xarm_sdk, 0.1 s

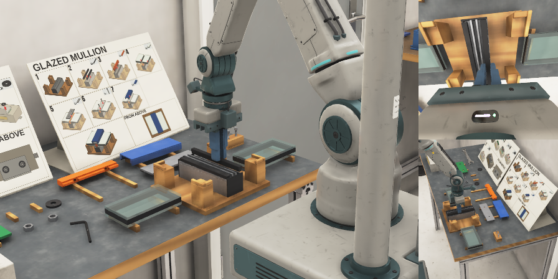R 495 -64 935, 0 0 -100, 2 -100 0, 10. Base. Camera -608 947 1558, 70 -62 -36, -67 -74 -3
arm.set_servo_cartesian([494.7, -63.8, 934.6, -179.9, -0.3, 1.2])
arm.set_gripper_position(75)
base.move(0.0, 0.0, 0.0)

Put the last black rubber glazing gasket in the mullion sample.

arm.set_servo_cartesian([497.7, -62.2, 929.7, -179.9, -0.3, 1.3])
arm.set_gripper_position(0)
base.move(-0.1, 0.0, 0.0)
